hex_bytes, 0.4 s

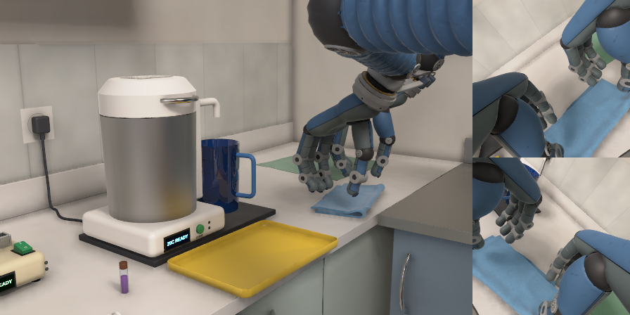R 315 306 1300, 0 100 0, -96 0 27, 46, tips 27 39 198, 37 111 200, 7 111 200, -22 111 194. L 228 305 1145, 0 100 0, 72 0 -69, 46, tips 27 -39 198, 37 -111 200, 7 -111 200, -22 -112 194. Camera 371, 0 21 98, 100 1 0

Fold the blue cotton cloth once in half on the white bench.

80B7F486A800800802B208008008008008008008008008008008008007FD7FE8778007FF80FB28800800800800800800800800800800800800
